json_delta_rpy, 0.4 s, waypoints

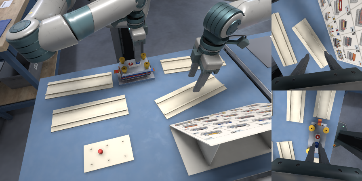R 346 79 134, 0 0 -100, -98 -22 0, 15. L 498 312 130, 0 0 -100, 100 2 0, 68. Base. Camera 861 98 603, -57 -4 -82, 0 100 -5

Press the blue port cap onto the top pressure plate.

{"right": {"position": {"x": 2.0, "y": 2.0, "z": -6.0}, "grip": 0.00}, "left": {"position": {"x": 0.0, "y": 0.4, "z": -0.2}, "rotation": {"roll": 0.0, "pitch": -0.4, "yaw": 0.0}}, "base": {"forward": -0.5, "left": 0.1, "turn_left": 0.0}}
